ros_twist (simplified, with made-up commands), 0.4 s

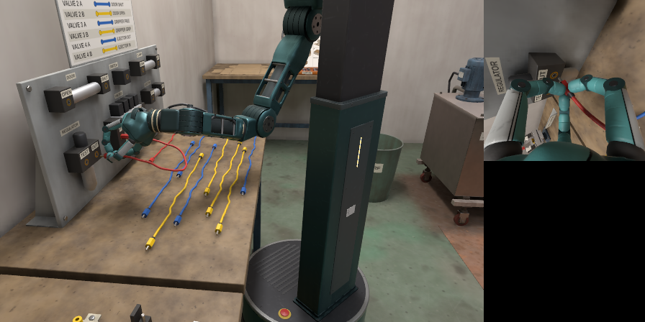R 179 635 940, 44 65 -61, -59 -30 -75, 10, tips 0 -7 135, 14 8 137, -14 8 136. Base. Camera -690 864 1290, 71 -56 -42, -62 -78 -2

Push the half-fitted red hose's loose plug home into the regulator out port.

twist: {linear: {x: 0.014, y: 0.002, z: 0.015}, angular: {x: 0.06, y: -0.04, z: 0.00}}
gripper: {position: 0.000}
thumb: {thumb_x: 0.000, thumb_y: 0.000, thumb_z: 0.000}
index: {index_x: 0.000, index_y: 0.000, index_z: 0.000}
middle: {middle_x: 0.002, middle_y: 0.000, middle_z: 0.000}
cmd_vel: {linear: {x: 0.000, y: 0.000}, angular: {z: 0.000}}
